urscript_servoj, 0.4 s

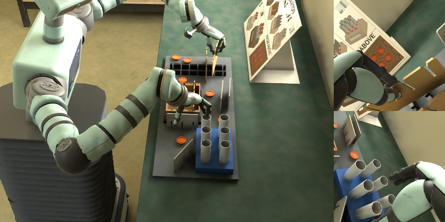R joints 84 85 -44 107 121 -86 41, 533 -258 215, 0 0 -100, 86 51 0, 81, tips 13 -10 103, 18 89 104, 3 90 105. L joints 97 71 -76 104 84 -76 85, 616 215 113, 7 0 -100, -100 0 -7, 0, tips 12 -32 105, 20 -43 106, 6 -45 105. Torso joints 172. Base. Camera 544 -1227 1146, -6 73 -68, 100 7 -2
servoj([1.4607, 1.4871, -0.7626, 1.8748, 2.1036, -1.5024, 0.7077]) # right
rq_move(0) # right
set_thumb([0.013, -0.010, 0.103]) # right
set_index([0.018, 0.089, 0.104]) # right
set_middle([0.003, 0.090, 0.105]) # right
servoj([1.6865, 1.2450, -1.3258, 1.8235, 1.4668, -1.3261, 1.4886]) # left
rq_move(255) # left
set_thumb([0.012, -0.032, 0.105]) # left
set_index([0.020, -0.043, 0.106]) # left
set_middle([0.006, -0.045, 0.105]) # left
set_torso([0.172])
set_base([0.000, 0.000, 0.0000])

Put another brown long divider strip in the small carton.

servoj([1.4604, 1.4865, -0.7627, 1.8739, 2.1032, -1.5021, 0.7070]) # right
servoj([1.8535, 1.1637, -1.3320, 1.8921, 1.6190, -1.5578, 1.6771]) # left
set_thumb([0.014, -0.042, 0.101]) # left
set_index([0.019, -0.041, 0.104]) # left
set_middle([0.005, -0.044, 0.104]) # left
set_base([0.000, 0.000, -0.0004])
